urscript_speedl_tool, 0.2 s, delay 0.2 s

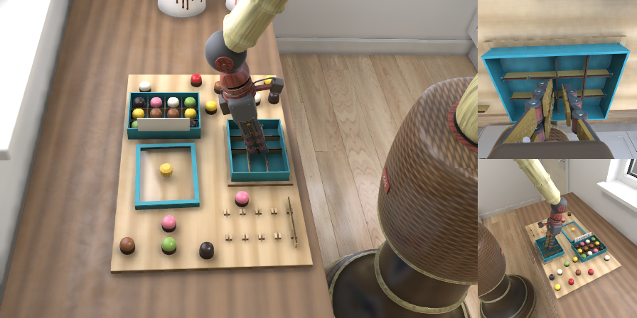R 104 894 865, 31 95 2, -8 0 100, 14. Base. Camera 1722, 5 74 67, 100 -7 0

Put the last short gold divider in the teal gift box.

speedl(in_tool([0.002, -0.001, -0.028, 0.00, 0.00, 0.00]), a=5)
rq_move(238)
set_base([0.000, 0.000, 0.00])
